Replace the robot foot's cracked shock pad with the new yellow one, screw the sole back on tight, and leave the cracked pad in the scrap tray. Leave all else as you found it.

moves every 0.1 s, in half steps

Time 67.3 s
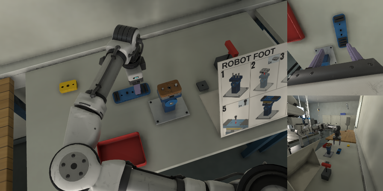C560 R480668362500600501474499596072e457608274

R561432463
R571440465
R579450468
R583466472e511468506
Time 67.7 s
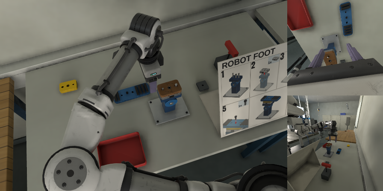C560 R496653354500600501474499596072e458601271

R579480479
R563490486
R544494492
R521498497
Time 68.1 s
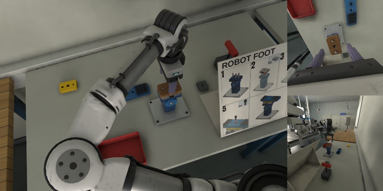C560 R509650350500600500474500596072e460597274

R507500499
hold
hold
R500514500
R499528499
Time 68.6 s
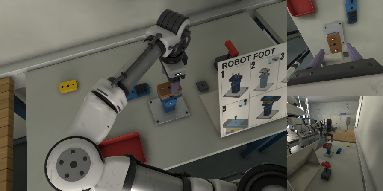C560 R510651350500600500474500596072e460597274

R500540500
R500542500
R500534500
R500524500
